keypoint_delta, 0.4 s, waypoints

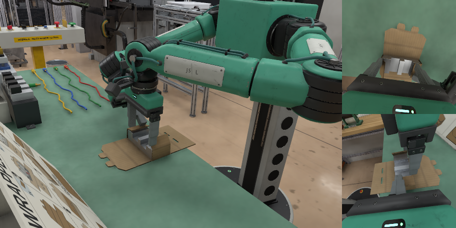R -68 362 701, 49 59 -64, -80 0 -60, 0. L -61 353 625, -4 100 5, -60 -6 80, 93. Camera 416, 2 43 90, 100 -5 0

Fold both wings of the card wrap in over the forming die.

R501505499 L490518516510507485505494492
